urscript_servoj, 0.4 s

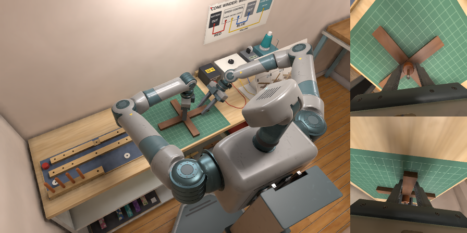R joints 94 45 -125 105 -53 30 -64, 558 -125 20, -3 64 -76, -100 -5 0, 39. L joints 76 15 -88 99 77 -91 145, 553 -12 37, 0 0 -100, 87 -49 -1, 50. Torso joints 734. Base. Camera -155 410 1101, 54 -27 -80, -42 -90 3
servoj([1.6343, 0.7822, -2.1757, 1.8247, -0.9265, 0.5221, -1.1253]) # right
rq_move(176) # right
servoj([1.3347, 0.2644, -1.5322, 1.7319, 1.3417, -1.5856, 2.5247]) # left
rq_move(155) # left
set_torso([0.734])
set_base([0.000, 0.000, 0.0000])

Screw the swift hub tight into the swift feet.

servoj([1.6323, 0.7824, -2.1740, 1.8231, -0.9245, 0.5236, -1.1270]) # right
rq_move(189) # right
servoj([1.3174, 0.2671, -1.5101, 1.7353, 1.3273, -1.5982, 2.9338]) # left
set_base([0.000, 0.000, -0.0005])
